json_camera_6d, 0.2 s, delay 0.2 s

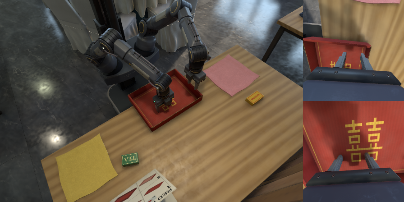R 71 33 1066, 8 55 83, 83 -49 24, 70. L 229 -92 1021, 8 54 84, 56 67 -49, 44. Base. Camera 1706, -8 -55 -83
{"right": {"position": [0.071, 0.033, 1.066], "rotation": [-0.546, -0.675, 0.497, 0.834, -0.495, 0.245], "gripper": 0.070}, "left": {"position": [0.229, -0.092, 1.021], "rotation": [0.823, -0.510, 0.251, 0.562, 0.667, -0.489], "gripper": 0.044}, "base": [0.000, 0.000, 0.000]}

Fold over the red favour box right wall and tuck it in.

{"right": {"position": [0.088, 0.057, 1.055], "rotation": [-0.544, -0.674, 0.500, 0.835, -0.491, 0.247], "gripper": 0.070}, "left": {"position": [0.229, -0.092, 1.022], "rotation": [0.823, -0.510, 0.251, 0.562, 0.667, -0.488], "gripper": 0.044}, "base": [0.000, 0.000, 0.000]}
